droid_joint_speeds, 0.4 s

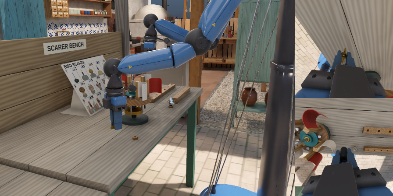R joints -17 17 98 0 -113 15, 514 -85 246, 4 1 -100, 3 -100 -1, 23. L joints 16 26 55 0 -81 29, 560 353 82, 0 0 -100, 71 -71 0, 18. Torso joints 838. Base. Camera 241 1270 464, 20 -94 -27, -98 -20 -2

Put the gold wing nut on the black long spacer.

[-0.12, 0.11, -0.05, -0.01, -0.03, 0.12, 0.87, 0.00, -0.04, 0.24, 0.00, -0.19, 0.71, 0.92, 0.000, 0.000, 0.000, 0.000]
